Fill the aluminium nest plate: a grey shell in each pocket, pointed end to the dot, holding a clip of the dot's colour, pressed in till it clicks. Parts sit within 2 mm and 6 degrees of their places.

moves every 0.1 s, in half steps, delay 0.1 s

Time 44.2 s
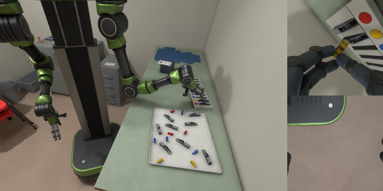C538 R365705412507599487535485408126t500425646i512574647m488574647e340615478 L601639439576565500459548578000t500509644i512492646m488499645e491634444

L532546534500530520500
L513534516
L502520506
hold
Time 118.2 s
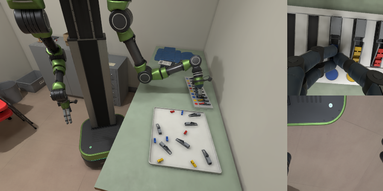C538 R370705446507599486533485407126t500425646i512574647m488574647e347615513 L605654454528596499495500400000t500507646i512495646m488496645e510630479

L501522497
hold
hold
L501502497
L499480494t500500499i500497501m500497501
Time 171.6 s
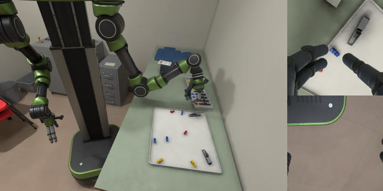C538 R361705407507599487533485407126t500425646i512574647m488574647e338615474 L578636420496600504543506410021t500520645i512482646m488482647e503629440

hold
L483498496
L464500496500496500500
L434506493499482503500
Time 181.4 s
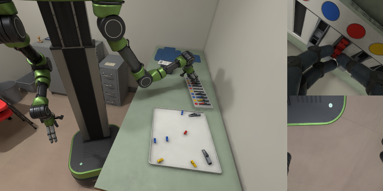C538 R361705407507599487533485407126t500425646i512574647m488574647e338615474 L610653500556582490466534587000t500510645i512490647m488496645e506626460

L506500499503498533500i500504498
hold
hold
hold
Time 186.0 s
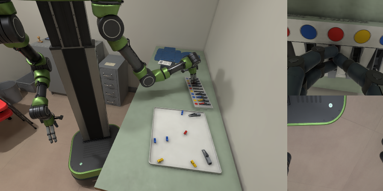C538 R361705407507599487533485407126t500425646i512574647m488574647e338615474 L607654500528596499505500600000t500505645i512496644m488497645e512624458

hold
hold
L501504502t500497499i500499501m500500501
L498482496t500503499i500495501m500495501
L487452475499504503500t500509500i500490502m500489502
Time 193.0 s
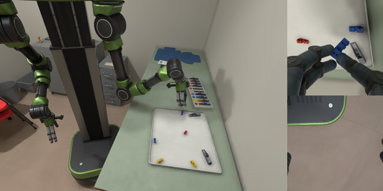C538 R361705407507599487533485407126t500425646i512574647m488574647e338615474 L567637414524591466549519585000t500510645i512490648m488496645e481636438

L578496643485440495500
L578500643486442497500
L579502645486444497500
L579504645485446495500
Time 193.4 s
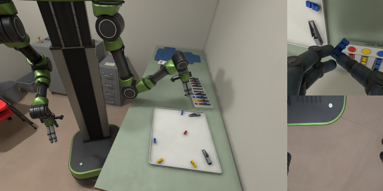C538 R361705407507599487533485407126t500425646i512574647m488574647e338615474 L580636438537587468519527595000t500510645i512490648m488496645e488635442

L577508646487450490500
L576514644490452487500
L575522642493456483500
L575528640493458483500
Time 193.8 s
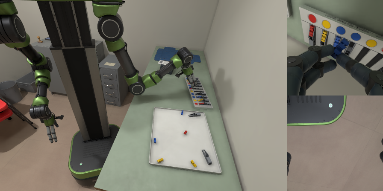C538 R361705407507599487533485407126t500425646i512574647m488574647e338615474 L594637463549583474492535593000t500510645i512490648m488496645e497632449

L569536627496464484500
L559544609496470486500
L541544576498480490500
L525540544
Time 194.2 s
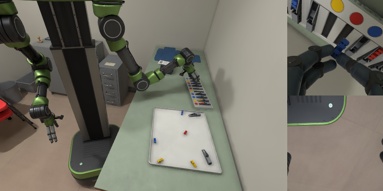C538 R361705407507599487533485407126t500425646i512574647m488574647e338615474 L606643485561577482475540588000t500510645i512490647m488496645e502629455

L510526518501494497500
hold
hold
hold
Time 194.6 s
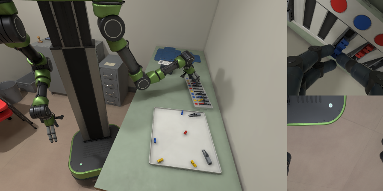C538 R361705407507599487533485407126t500425646i512574647m488574647e338615474 L609648491563576485471541587000t500510645i512490647m488496645e503628457

hold
hold
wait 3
L496502502481506502500
L495504504465510500500
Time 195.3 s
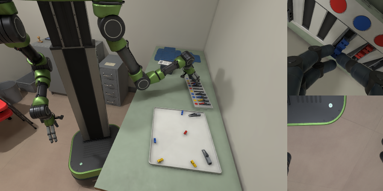C538 R361705407507599487533485407126t500425646i512574647m488574647e338615474 L609648491564576486471540587000t500510645i512490647m488496645e503629457

L494508507467510499500
L495510504
L497512499491504499500
L499510498496502500500
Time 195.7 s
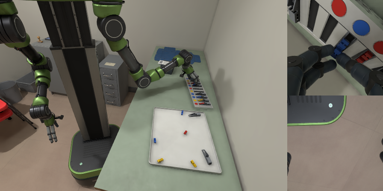C538 R361705407507599486533485407126t500425646i512574647m488574647e338615474 L609650491562572471475554581000t500510645i512490647m488496645e503627460

L498508501
L499504503
L498502505503498501500
L497500503509496501500
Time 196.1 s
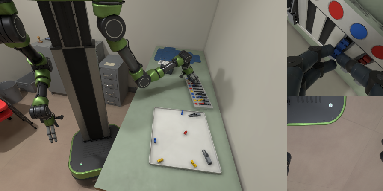C538 R361705407507599487533485407126t500425646i512574647m488574647e338615474 L609652492562572469476556580000t500510645i512490647m488496645e503627461

L497500499518490501500
L499500492525486502500
L502500488528486514500
L506500489523488529500
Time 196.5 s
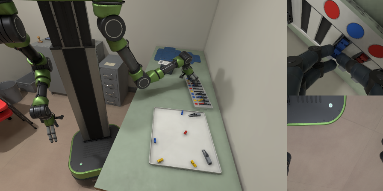C538 R361705407507599486533485407126t500425646i512574647m488574647e338615474 L609652492563575478472549583000t500510645i512490648m488496645e503628459

L510500493517494541500
L512500497510496544500
L506500498505498533500
hold
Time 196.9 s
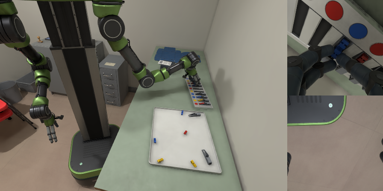C538 R361705407507599487533485407126t500425646i512574647m488574647e338615474 L610653491548587489460532586000t500510645i512490648m488496645e511624458

L497498499501500506500
hold
Lt500496498i500509496
hold
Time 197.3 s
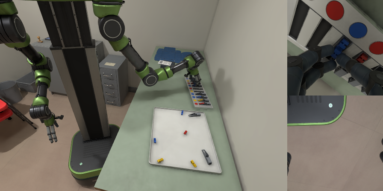C538 R361705407507599487533485407126t500425646i512574647m488574647e338615474 L610653491541591490457528586000t500510645i512490648m488496645e515621458

Lt500498499i500505498
Lt500499500i500500501
Lt500501500i500498500m500498500
Lt500503500i500497500m500497500
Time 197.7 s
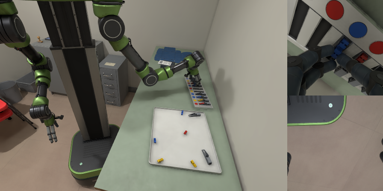C538 R361705407507599487533485407126t500425646i512574647m488574647e338615474 L610653491541591490457529586001t500511645i512490648m488496645e515621458

Lt500504500i500496499m500495500
Lt500506500i500495499m500493501
Lt500503500i500497499m500493501
Lt500502500m500494502
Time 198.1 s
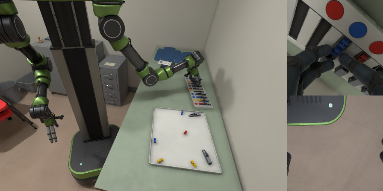C538 R361705407507599487533485407126t500425646i512574647m488574647e338615474 L610653491541591490457529586009t500515646i512486647m488491645e515621458

L497492499503504501500
L497482499506514504500
L495478498513526505500
L493482499518536507500m500499500
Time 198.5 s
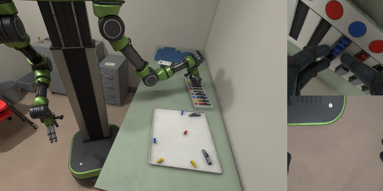C538 R361705407507599487533485407126t500425646i512574647m488574647e338615474 L610652491540591490459527587014t500516646i512484647m488486647e515621458

L488490498524544510500
L488494498526548511500
L488496498526550511500
L488496498528550510500
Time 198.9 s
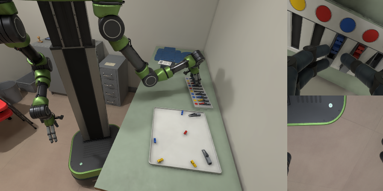C538 R361705407507599487533485407126t500425646i512574647m488574647e338615474 L609650491533594493480514597015t500517646i512484647m488485647e515622457

L488496498524540510500
L493496499515524505500
hold
hold
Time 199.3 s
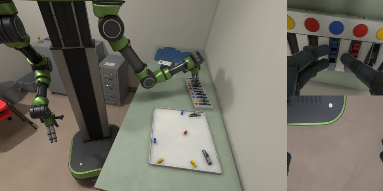C538 R361705407507599487533485407126t500425646i512574647m488574647e338615474 L607650491526596499504500600015t500517646i512484647m488485647e512624455

hold
L497500499500502500500t500496500i500504500m500504500
L497504499t500495500i500505500m500505500
L498510501t500495500i500505500m500505500
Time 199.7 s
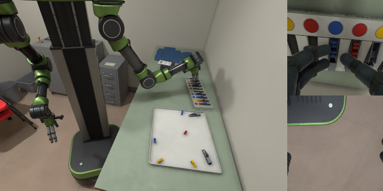C538 R361705407507599487533485407126t500425646i512574647m488574647e338615474 L607650491526596499505500600012t500515646i512486647m488486647e512624455

L498516501t500495500i500505500m500505500
L498520501t500495500i500505500m500505500
L497522499t500495500i500505500m500505500
L497522499t500498500i500503500m500502500
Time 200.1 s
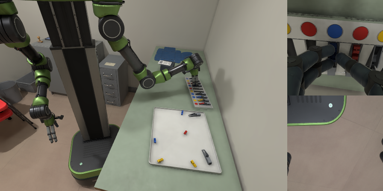C538 R361705407507599487533485407126t500425646i512574647m488574647e338615474 L607653491526596499506500600000t500509646i512492647m488492647e511624455

L497526499t500496498i500503499m500503499
L498528501t500494497i500504498m500504498
Lt500494497i500503499
hold
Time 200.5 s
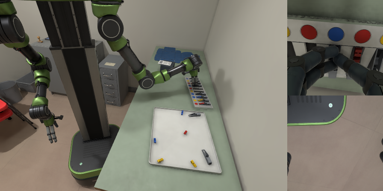C538 R361705407507599487533485407126t500425646i512574647m488574647e338615474 L606654491527596499506500600000t500505644i512497644m488497644e510625454

hold
L500504500t500497499i500500501m500500501
L500482496t500504500i500494502m500494502
L496450471499506503500t500511501i500487503m500487503
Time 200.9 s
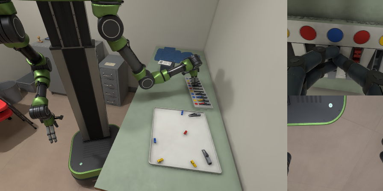C538 R361705407507599487533485407126t500425646i512574647m488574647e338615474 L606654491527596499506500600000t500505644i512497644m488497644e510625454

L492422440501514502500t500513501i500486502m500486502
L483418399500526504500
L476434371501534506500m500494500
L474454352499540509500t500502500
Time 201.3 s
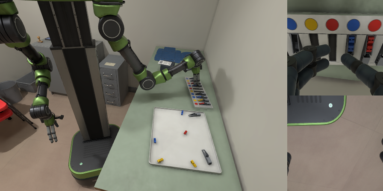C538 R361705407507599486533485407126t500425646i512574647m488574647e338615474 L605643480525597496515500599017t500518645i512484647m488484647e511625452

L475466348499542509500i500499500
L476474345500544511500i500499500
L473480344502544510500
L473484344501546508500
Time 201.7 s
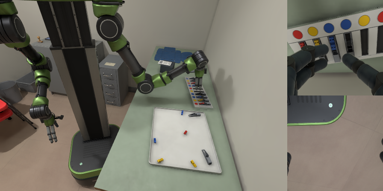C538 R361705407507599487533485407126t500425646i512574647m488574647e338615474 L601638454518598492539501592020t500519645i512482647m488482646e510626444

L472488342501546508500
L475490343501546508500
L474494342501546508500
L473498344503546507500
